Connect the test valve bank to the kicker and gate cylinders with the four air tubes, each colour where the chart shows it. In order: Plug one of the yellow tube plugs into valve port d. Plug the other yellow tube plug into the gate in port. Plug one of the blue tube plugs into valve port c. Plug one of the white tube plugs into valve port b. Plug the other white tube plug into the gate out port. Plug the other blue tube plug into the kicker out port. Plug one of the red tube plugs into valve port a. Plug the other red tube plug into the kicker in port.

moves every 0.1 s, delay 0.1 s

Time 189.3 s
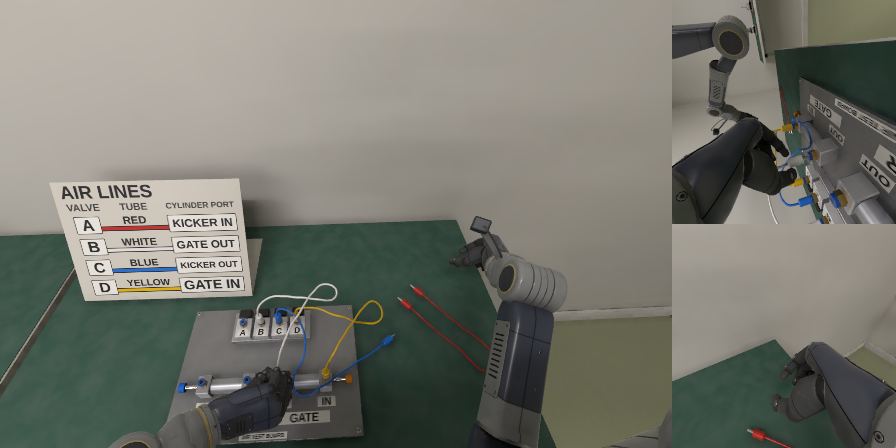C548 R572638345461582543574500568014t515526624i515567626m506544574r490540566l479539559e551638242 L475652287515557581402502517009t515470625i516436626m507457574r490460566l478461560e429610179

L500495502496500502500
L500497501498500501500
hold
hold
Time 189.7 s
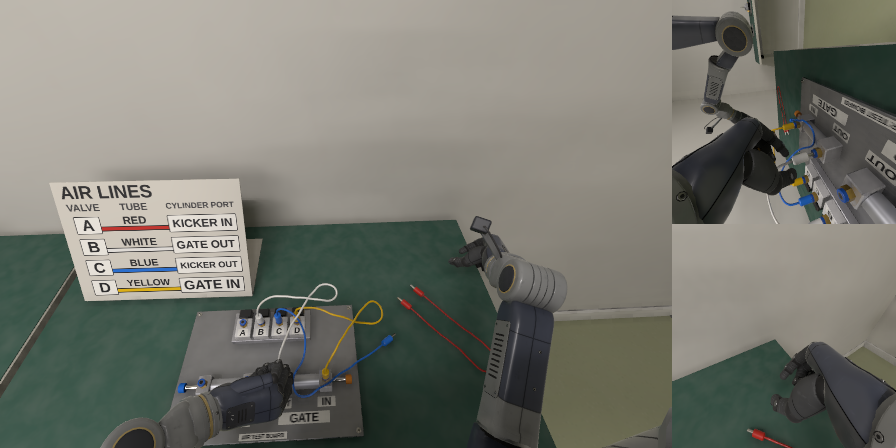C548 R572638345461582543574500568014t515526624i515567626m506544574r490540566l479539559e551638242 L475650288514562578401500517009t515470625i516436626m507457574r490460566l478461560e428611181

Lt500496500i500505500
L499500499t500494500i500507500
Lt500494499i501508499
L499501500i501504499
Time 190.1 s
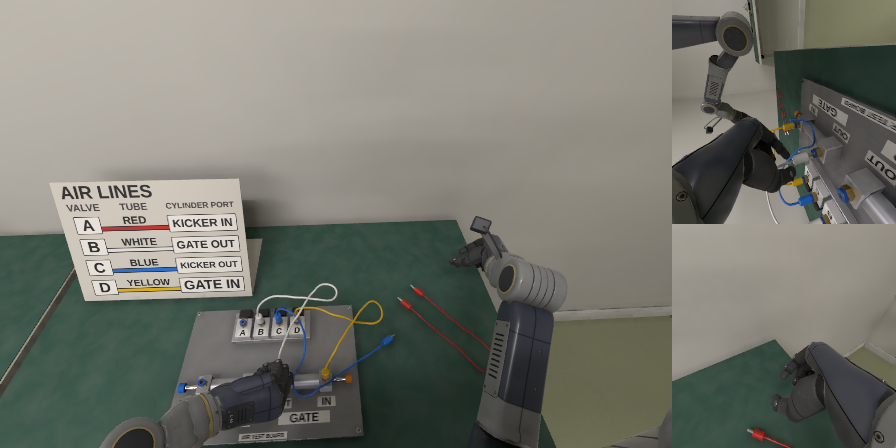C548 R572638345461582543574500568014t515526624i515567626m506544574r490540566l479539559e551638242 L475650288514561578401500517001t515465625i516442626m507457574r490460566l478461560e428611181

Lt500495498i501506498
L500502499t499500500i500501500
L500503499t500499500i500502499
L500503499t501492498i501509497m500500498r500500498l501500498
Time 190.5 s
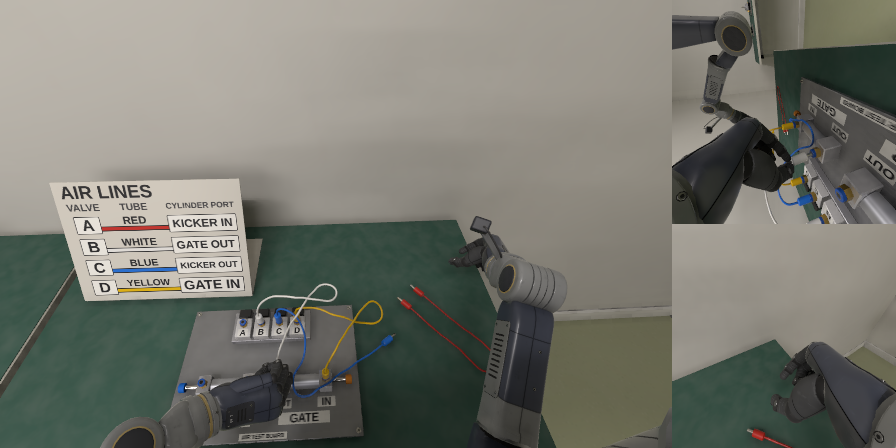C548 R572638345461582543574500568014t515526624i515567626m506544574r490540566l479539559e551638242 L475651288514561578401501517000t515463624i516445625m507457574r490460566l478461560e428611181

L500503499t501495498i501506498m500500497r500500497
L500504499t501496499m500500497l501500497
L500506499t501495499m500500497r500500497
L499506499t501495499r500499498l500499498
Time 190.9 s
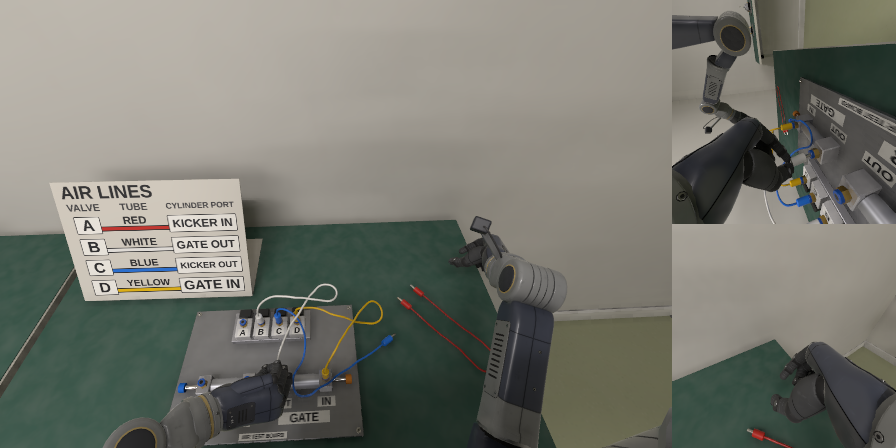C548 R572638345461582543574500568014t515526624i515567626m506544574r490540566l479539559e551638242 L475652288514561578401501517000t515462624i516446625m507457570r490460563l479461557e428611181

L499506499
L499507499m500500499r500499499
L499508500
L498508500499500501500
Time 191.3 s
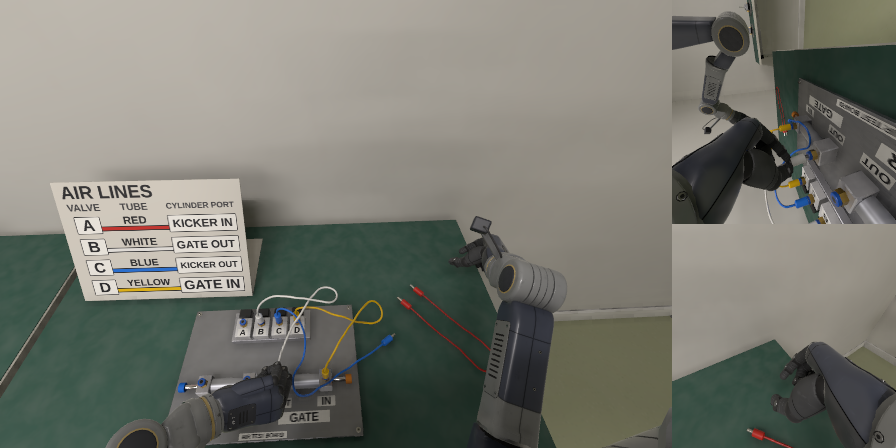C548 R572638345461582543574500568014t515526624i515567626m506544574r490540566l479539559e551638242 L475653288514561578401501517000t513461623i516446625m507457569r490459561l479460555e428611181

L498509500m500500499r500500499l500500499
L498510500
L498510500
L498510501
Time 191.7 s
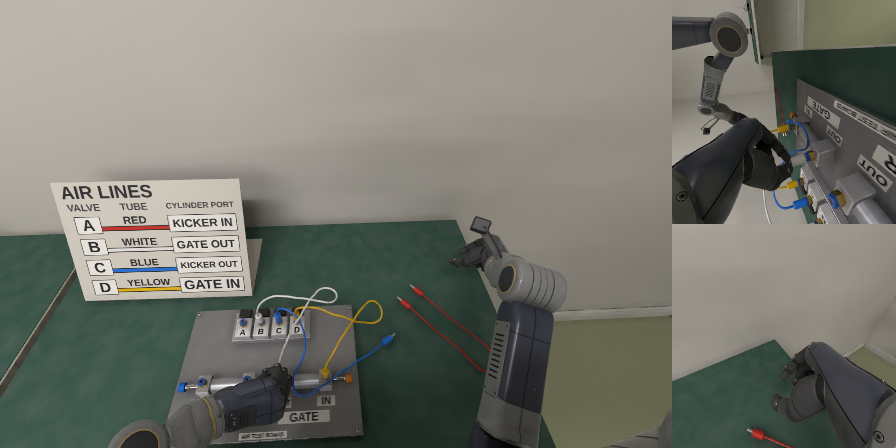C548 R572638345461582543574500568014t515526624i515567626m506544574r490540566l479539559e551638242 L475654288514561578402501517000t513461623i516445625m507457568r490459560l479460555e428611181

L498509501
L498510501
L498511501
L499500501499500500500
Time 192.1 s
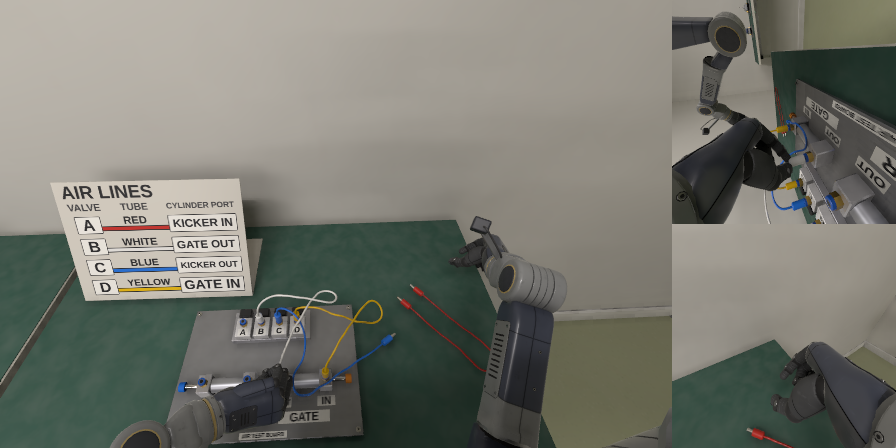C548 R572638346461582543574500568014t515526624i515567626m506544574r490540566l479539559e551638242 L475655288514560578402501517000t512461623i516445625m507457568r490459560l479460554e428611182

L498500501499500501500
hold
hold
hold
